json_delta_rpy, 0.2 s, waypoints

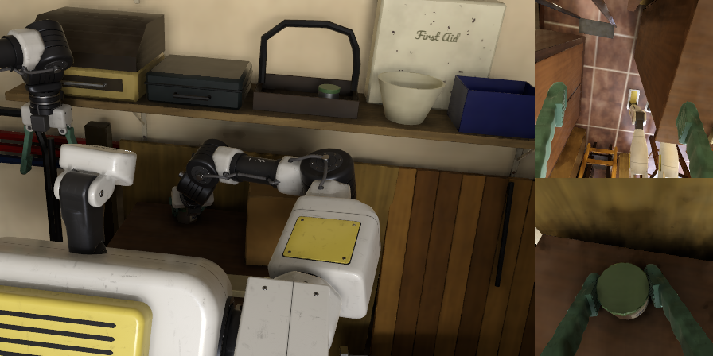R 751 12 32, 70 27 -67, 36 -93 0, 47. L 592 291 188, 0 0 -100, 0 -100 0, 124. Camera -475 -285 743, 90 6 -44, 10 -99 6

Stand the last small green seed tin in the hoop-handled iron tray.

{"right": {"position": {"x": 0.3, "y": 0.0, "z": -1.0}, "grip": 0.30}, "left": {"position": {"x": 0.2, "y": 0.1, "z": -0.3}}}
